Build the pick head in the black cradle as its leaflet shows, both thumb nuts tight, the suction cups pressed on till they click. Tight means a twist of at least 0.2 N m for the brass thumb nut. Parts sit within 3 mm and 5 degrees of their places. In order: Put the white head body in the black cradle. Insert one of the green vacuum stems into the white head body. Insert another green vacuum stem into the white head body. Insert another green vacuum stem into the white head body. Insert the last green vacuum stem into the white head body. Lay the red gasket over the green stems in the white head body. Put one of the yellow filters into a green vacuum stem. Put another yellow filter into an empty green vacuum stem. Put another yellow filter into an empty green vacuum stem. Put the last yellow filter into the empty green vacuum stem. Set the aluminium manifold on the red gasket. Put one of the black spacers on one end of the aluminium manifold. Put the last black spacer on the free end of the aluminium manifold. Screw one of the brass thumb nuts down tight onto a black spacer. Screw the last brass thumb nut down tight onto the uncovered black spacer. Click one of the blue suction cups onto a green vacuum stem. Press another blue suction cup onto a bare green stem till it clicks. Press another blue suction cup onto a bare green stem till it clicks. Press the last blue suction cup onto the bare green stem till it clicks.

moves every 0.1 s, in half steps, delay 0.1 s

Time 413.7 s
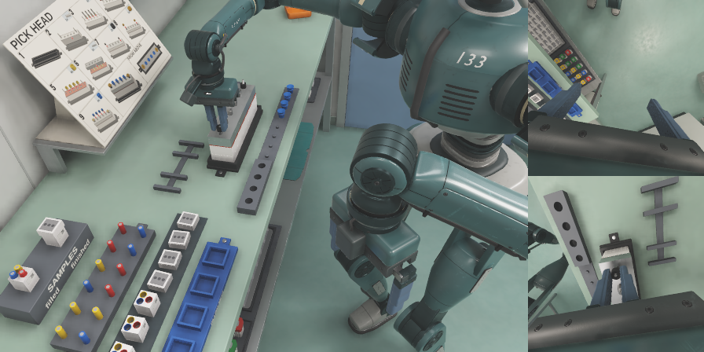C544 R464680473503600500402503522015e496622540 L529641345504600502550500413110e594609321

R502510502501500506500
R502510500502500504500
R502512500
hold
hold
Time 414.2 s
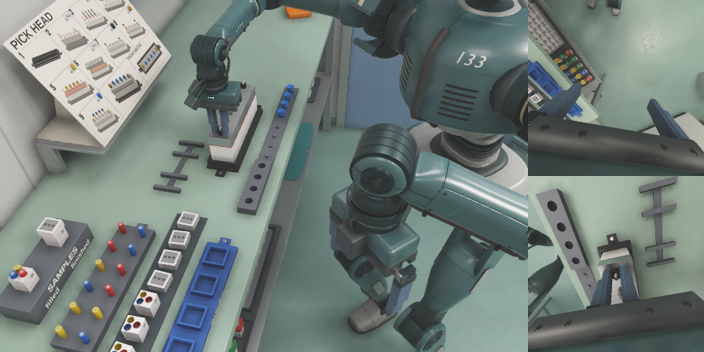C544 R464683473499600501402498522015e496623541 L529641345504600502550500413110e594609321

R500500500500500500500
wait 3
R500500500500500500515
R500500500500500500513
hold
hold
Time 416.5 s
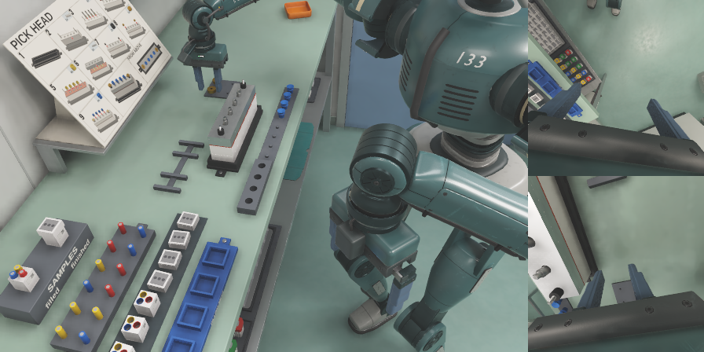C544 R452689529500600501402500522041e518618561 L529641345504600502550500413110e594609321

R484536603
R486540597
R492540565502500502500
R495540534
R495526510
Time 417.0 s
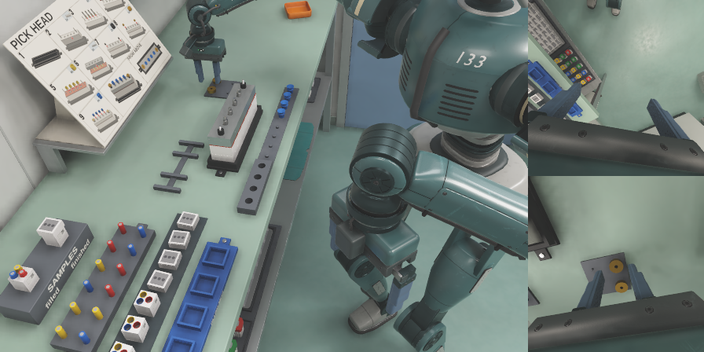C544 R449699551499600501402499522041e520617562 L529641345504600502550500413110e594609321

R498512502
hold
hold
R504512496
R509524495
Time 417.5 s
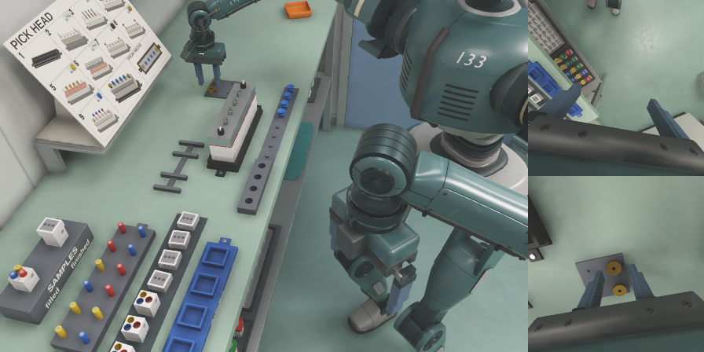C544 R448701552499600502402498522041e519618561 L529641345504600502550500413110e594609321

R506528497
R502524498
R500516498
hold
hold
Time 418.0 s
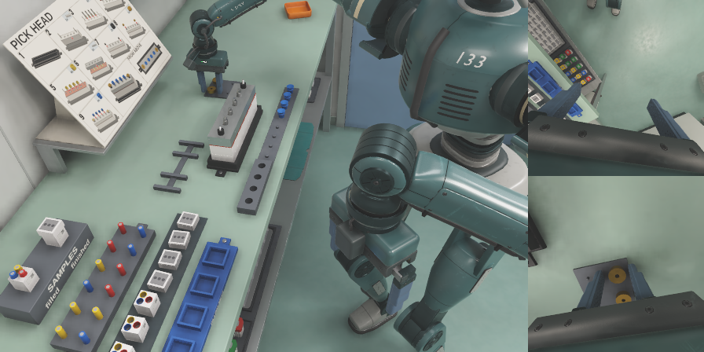C544 R449707551499600502402499522041e518619560 L529641345504600502550500413110e594609321

R500498500500500500474
hold
hold
hold
R502500500
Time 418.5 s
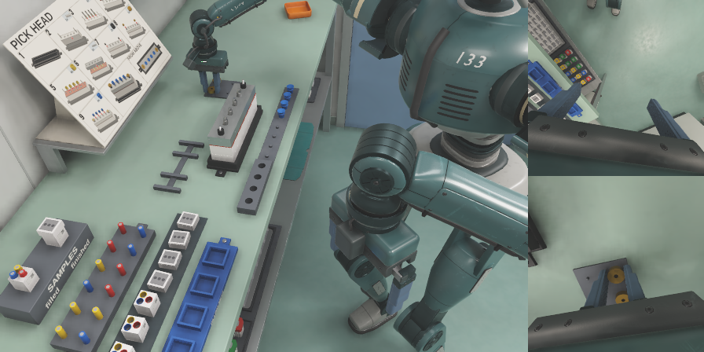C544 R449707551499600502402498522026e518619560 L529641345504600502550500413110e594609321

hold
R502496500
R504472496
R507444493500498500500
R516434483500488500500e529492515 Le498500500
R524440476500476500500
R532448465500468498500
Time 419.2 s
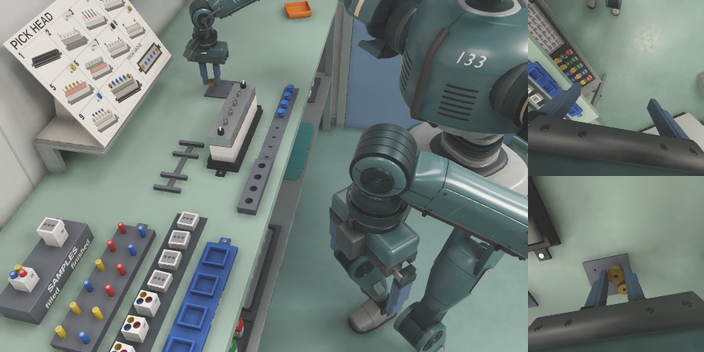C544 R450699550498600502402498521026e522617563 L529641345504600502550500413110e594609321

R536454461500464498500
R537454455498462500500
R537454455498462500500
R535454455500462498500
R535454453500462498500
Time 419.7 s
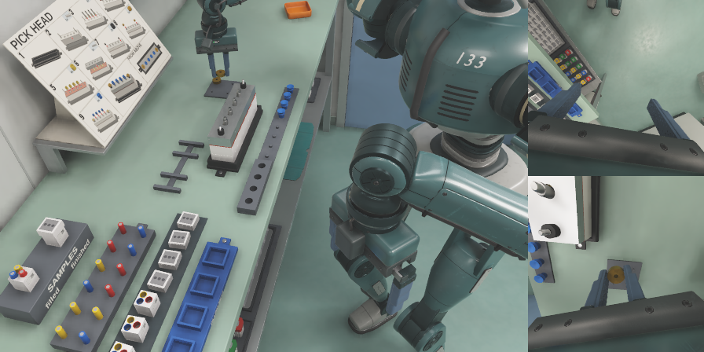C544 R460685539498600501401498486026e530614566 L529641345504600502550500413110e594609321

R537454455500464500500e516500506
R538454458500462500500e516502506
R540456460500462498500e514504505
R542462462498464498500
R535472469498468500500
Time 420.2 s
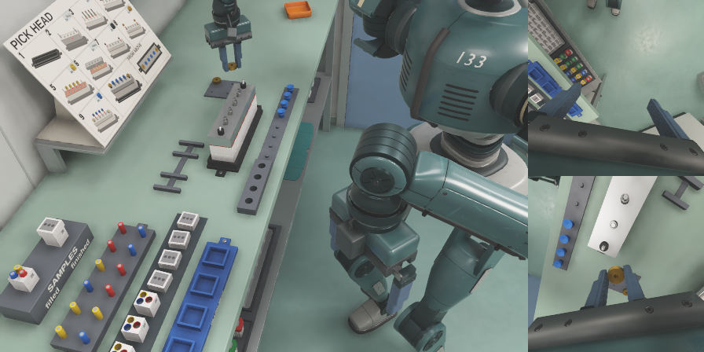C544 R469674529498600501410498456026e534614568 L529641345504600502550500413110e594609321

R526482476500474500500
R516498483500484498500
R507508489
R503508494
hold
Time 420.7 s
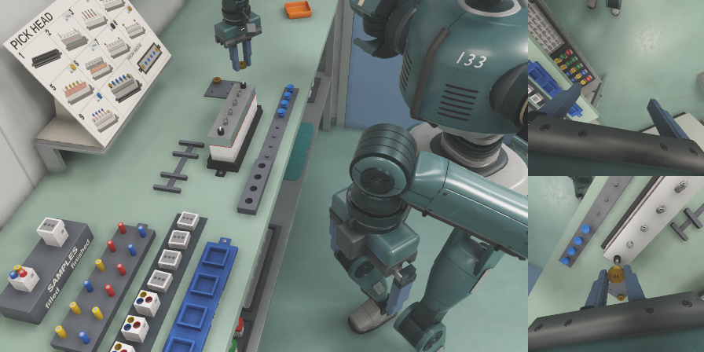C544 R476669522499600500423499437026e535614568 L529641345504600502550500413110e594609321

hold
R500504498
R500508498
R498510498
R498510500
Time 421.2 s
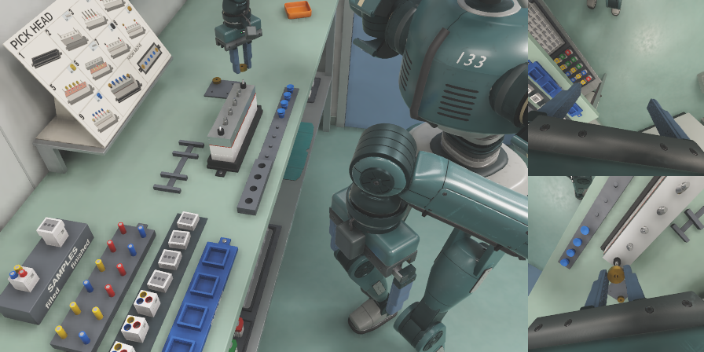C544 R477670521499600500423499437026e535614568 L529641345504600502550500413110e594609321

R500510500
R502512500
R502510500
R500508500
R498510500
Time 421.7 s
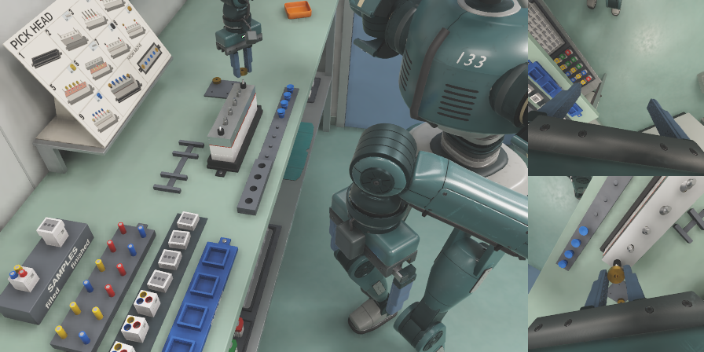C544 R477673521499600500423499437026e535614568 L529641345504600502550500413110e594609321

R498512500
R498514500
R500514500
R500512500
R502510500
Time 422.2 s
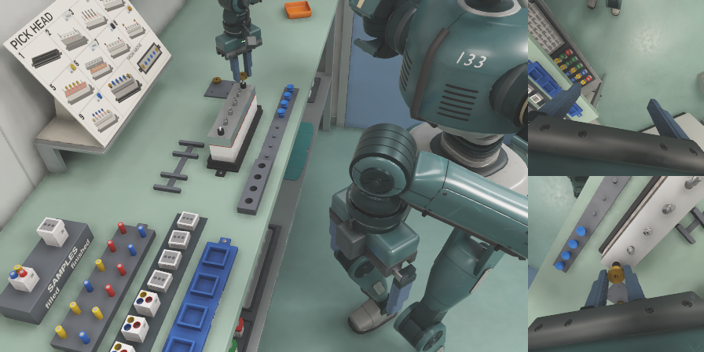C544 R476677521499600500423499437026e535613568 L529641345504600502550500413110e594609321

R500510500
R498512500
R498512500
R500510500
R500500500
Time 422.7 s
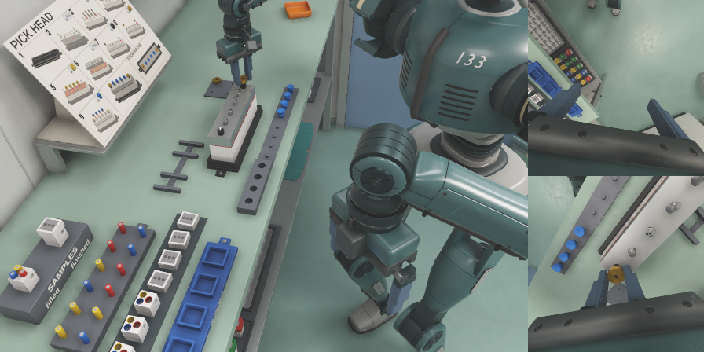C544 R476679521499600500423499437026e534613568 L529641345504600502550500413110e594609321

hold
hold
hold
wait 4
R500500500500506502500
R500502500500544502500
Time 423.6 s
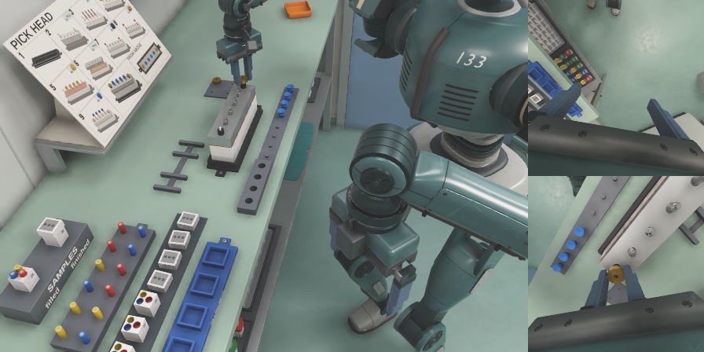C544 R476679521499600500423499437026e534613568 L529641345504600502550500413110e594609321

R500502500500584500500
R500502500500606500500
R500502500500610500500
R500502500498610500500e500506500
R502502500500610500500
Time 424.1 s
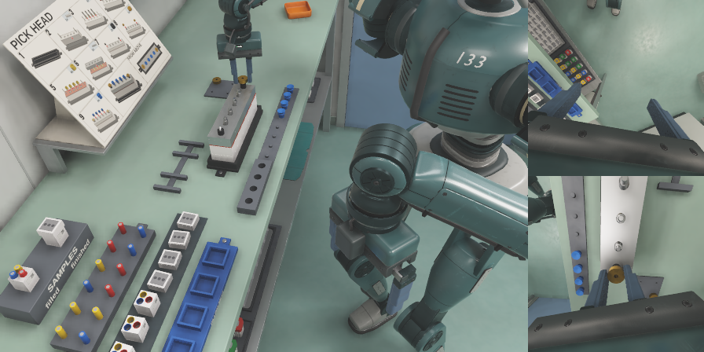C544 R476680521499600501400499492026e534612568 L529641345504600502550500413110e594609321

R502502500500610500500
R502502500500608500500
R502502500500610500500
R502502500500610500500e500502500
R504502498500610500500
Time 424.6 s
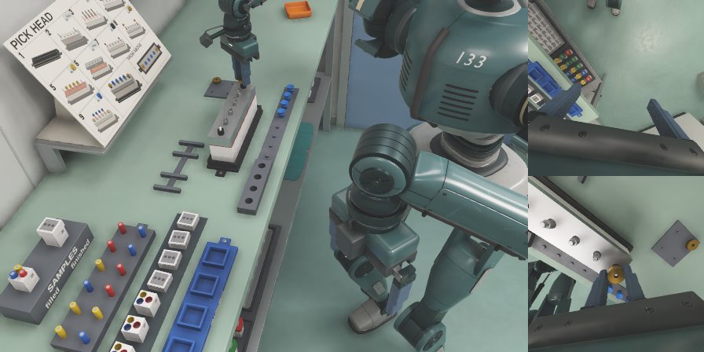C544 R476680521500600502448499585026e534612568 L529641345504600502550500413110e594609321

R504502498500608500500
R502500498498608500500
R502500498498610500500e500506500
R502502498498610500500
R502502498498608500500
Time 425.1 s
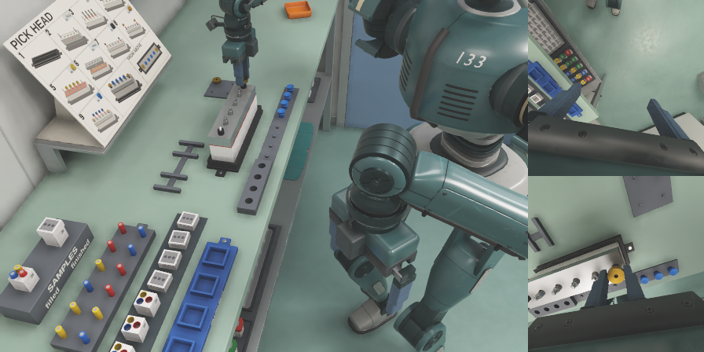C544 R476680521501600501535499594026e535613568 L529641345504600502550500413110e594609321

R500502498498608500500
R500500498498610498500
R500500498498610500500e500504500
R500500498500610500500
R500500498500608500500
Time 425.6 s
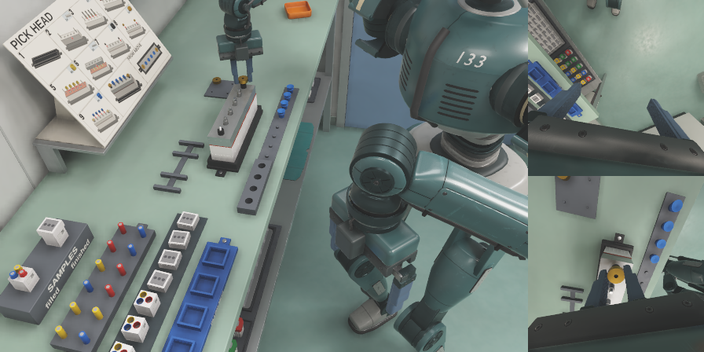C544 R476680521501600499599499511026e535612568 L529641345504600502550500413110e594609321

R500500498498602500500
R498500498498564500500
R498500498500524500500
hold
hold
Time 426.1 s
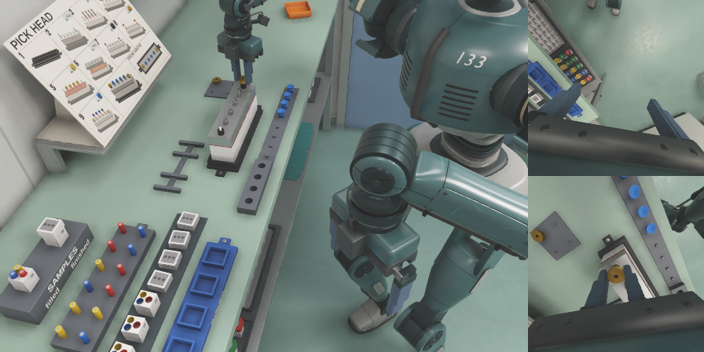C544 R476680521500600499584499446026e535612568 L529641345504600502550500413110e594609321

R498500498500454500514e498506500
R498500498500408500509
R500500500500388500500
R500500500500386500500
R500498500500386500500e500502500
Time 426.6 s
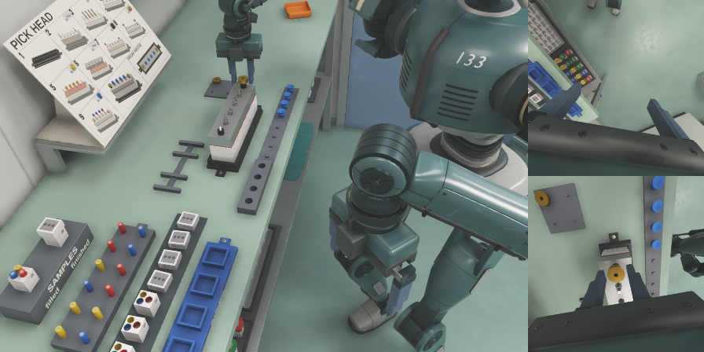C544 R476680521501600499600499496035e534612568 L529641345504600502550500413110e594609321

R500498500500386500500
R500500500500388500500
R500500498500386500500e502504502
R500500498500386500500
R500502500500386500500
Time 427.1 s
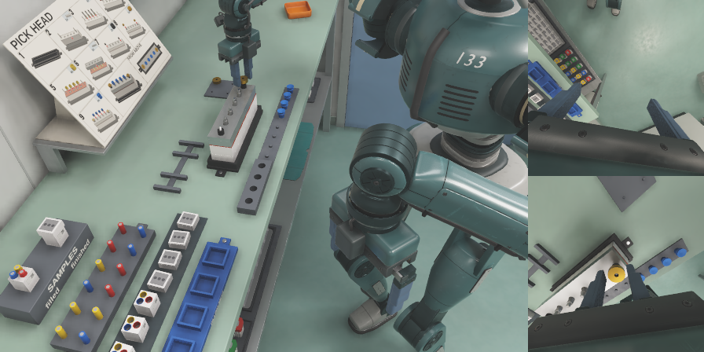C544 R476680521502600500562499578035e534613568 L529641345504600502550500413110e594609321

R502502502500386500500
R500500500500386500500
R500500500500386500500e500504500
R500502500500388500500
R500500500500388500500
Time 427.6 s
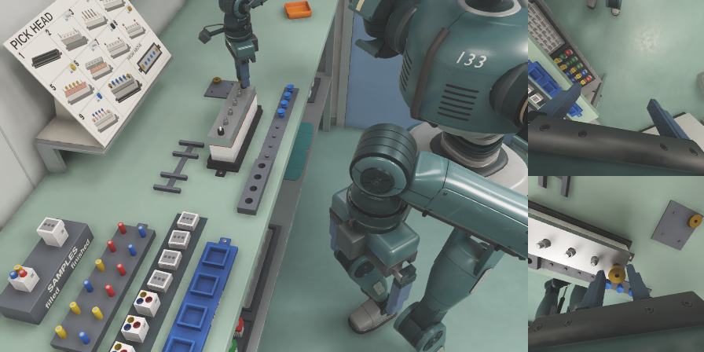C544 R476680521501600502454499589035e534613568 L529641345504600502550500413110e594609321

R500500500500386500500
R500500500500386500500e502504502
R500500502500388500500
R500500500500386500500
R500502502500384500500
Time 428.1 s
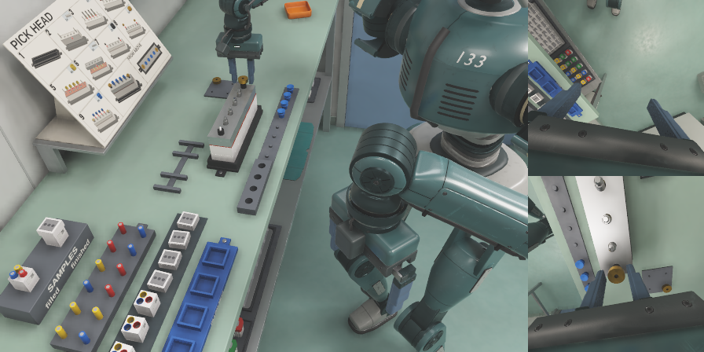C544 R476680521499600501402499517035e535613568 L529641345504600502550500413110e594609321

R500500500500386500500e500504500
R498498500500386500500
R498498500500386500500
R500500500500386500500
R500502500500386500500e500502500
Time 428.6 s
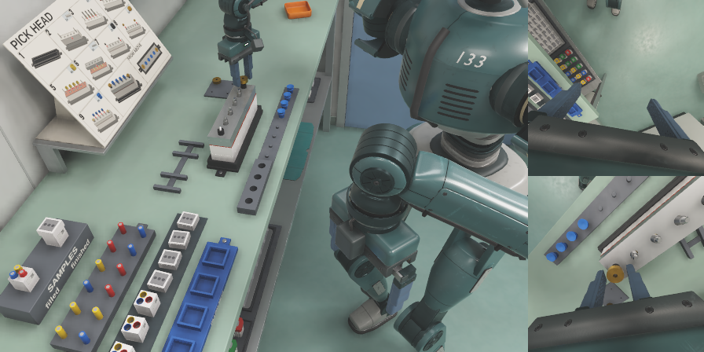C544 R476680521498600500444499417035e534613568 L529641345504600502550500413110e594609321

R500500500500386500500
R500500500500386500500
R500500500500402500478
R500500500500478500500e498506500
R500500500500562500500
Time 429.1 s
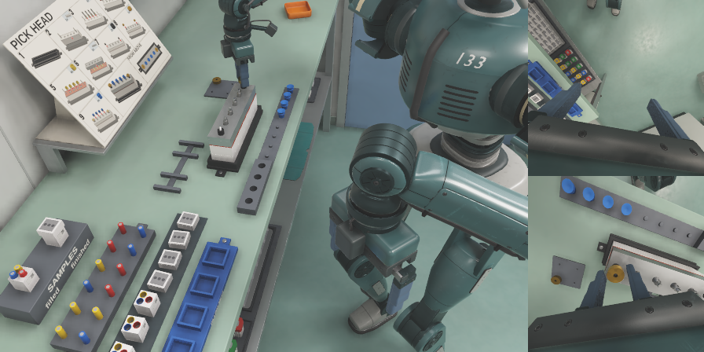C544 R476680521499600498540498408034e535612568 L529641345504600502550500413110e594609321

R500500500500604500500
R500500500500614500500
R500500500500616500500
R500500500500614500500e500504500
R500500500500614500500
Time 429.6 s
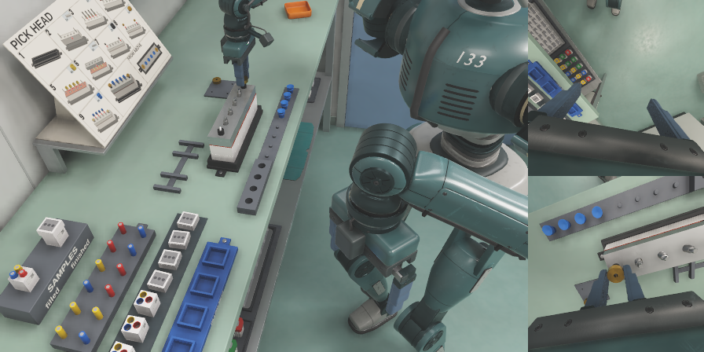C544 R476680521498600499470499404025e535612568 L529641345504600502550500413110e594609321

R500498500500614500500
R500498498500614500500
R498498498500616500500e498502500
R498498498500616500500
R498498498500614500500
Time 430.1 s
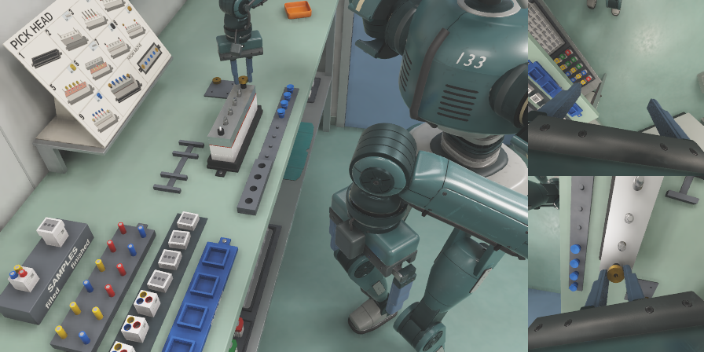C544 R476680521499600501401499488025e535613568 L529641345504600502550500413110e594609321

R498498498500614500500
R498498496500614502500e502502502
R498498496500614502500
R498498498498614502500
R498498498498614502500e498504498
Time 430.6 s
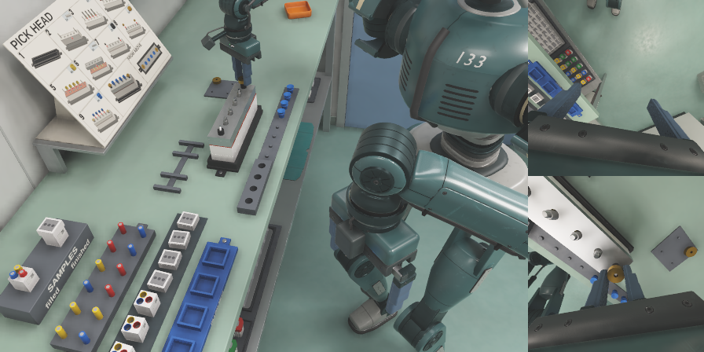C544 R476680521500600502439498579025e534613568 L529641345504600502550500413110e594609321

R498498498500616500500
R498498498500614500500
R496498498500614502500
R498498498500614502500e500502500
R498498498500614500500
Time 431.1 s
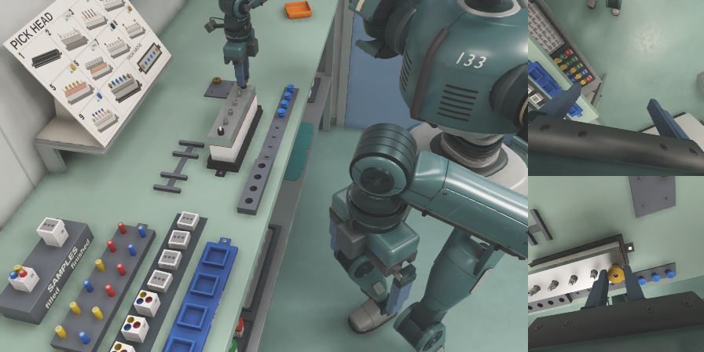C544 R476680521502600501538499593025e534612568 L529641345504600502550500413110e594609321

R498498498500612500500
R500496498500616502500
R500496498500616502500e504504502
R500496500500614500500
R500498500498614500500
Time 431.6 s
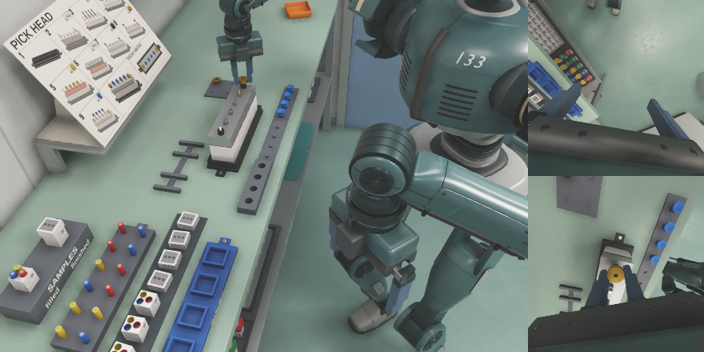C544 R476680521501600499599499514025e535613568 L528641345504600502550500413110e594609321

R500498500498608500500
R500498500500568500500
hold
hold
R502498500500500500500
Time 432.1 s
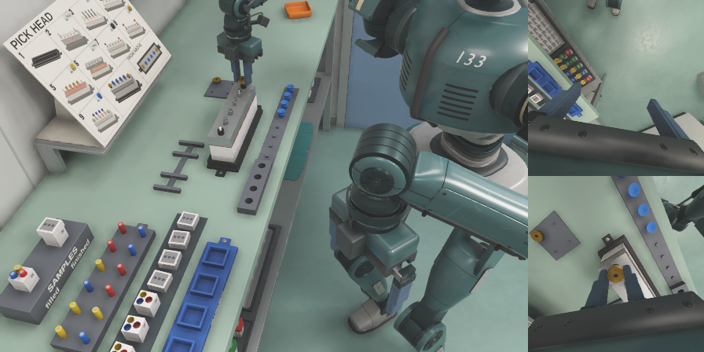C544 R476680521500600498584499445025e534612568 L529641345504600502550500413110e594609321

R502498500500492500515
R502498500500454500510
R500498500500412500500e500504500
R500500500500392500500
R500500500500386500500
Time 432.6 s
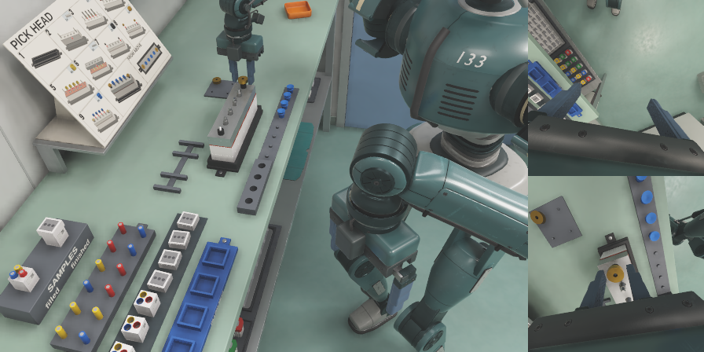C544 R476680521500600498597499475035e535612568 L529641345504600502550500413110e594609321

R500500500500386500500e498506500
R500500500500386500500
R500500500500386500500
R500500502502386500500
R500500502500386500500
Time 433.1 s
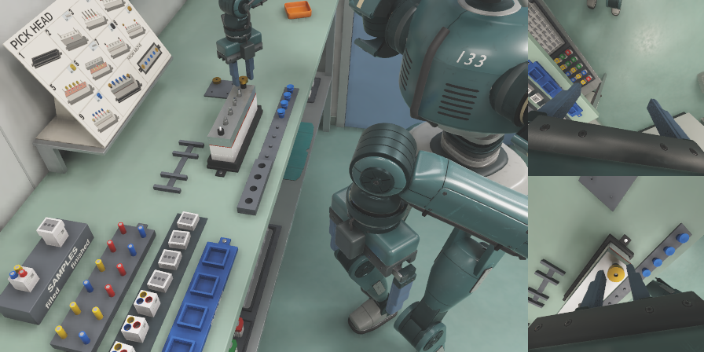C544 R476680521502600500571499571035e535613568 L529641345504600502550500413110e594609321

R500500500500386500500e500504500
R500500500500386500500
R500500498500386500500
R500502500500386500500
R498500500500386500500
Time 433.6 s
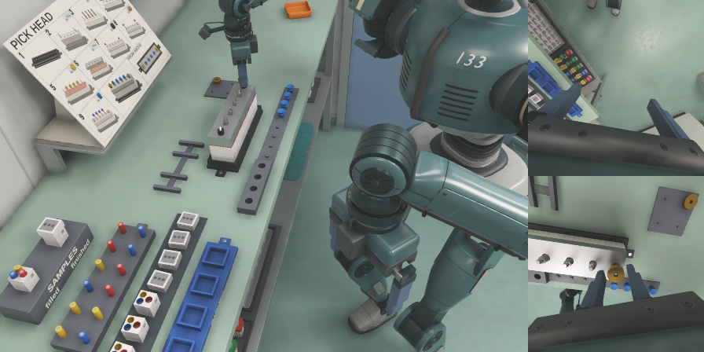C544 R476680521501600502474499597035e534613568 L529641345504600502550500413110e594609321

R498500500500384500500e502504502
R500500500500384500500
R500500500500386500500
R500500500500386500500
R500500498500386500500e500504500
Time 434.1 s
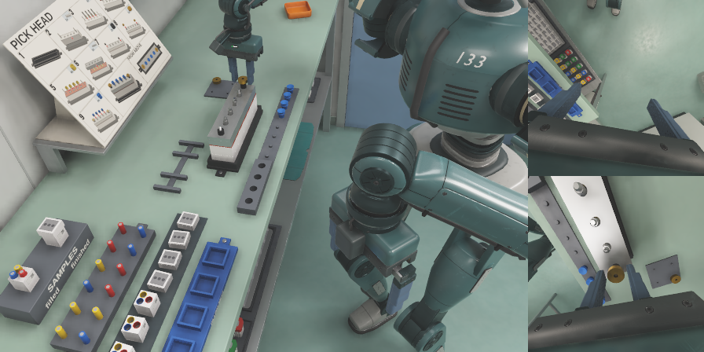C544 R476680521499600502404499527035e534613568 L529641345504600502550500413110e594609321

R500500500500386500500
R500500500500386500500
R502500500500388500500
R502502500500386500500e500504500
R500500502500384498500
